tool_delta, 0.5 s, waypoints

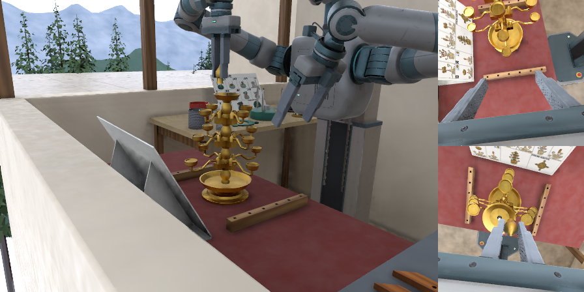R 4 68 1087, 0 100 1, -63 -1 78, 27. L 188 161 860, -28 87 40, 81 0 58, 99. Base. Camera 463, 0 26 96, 100 -1 0

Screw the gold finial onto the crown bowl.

R496468518501500500473 L500500500 B500500500
